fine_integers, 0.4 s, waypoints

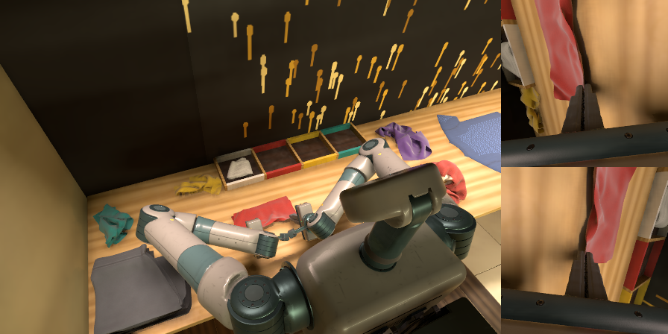R 482 -94 27, 66 -3 -75, 75 -3 66, 2. L 488 99 26, 66 -3 -75, -75 3 -66, 2. Base. Camera -118 326 1097, 63 -25 -73, -37 -93 -1
48226,-9358,2722,18335,17552,6659,195,48780,9922,2627,-17642,18427,-6992,178,0,0,0

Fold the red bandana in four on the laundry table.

47928,-9286,2596,18295,17494,6728,290,48453,9949,2394,-17588,18373,-7035,0,18,69,1
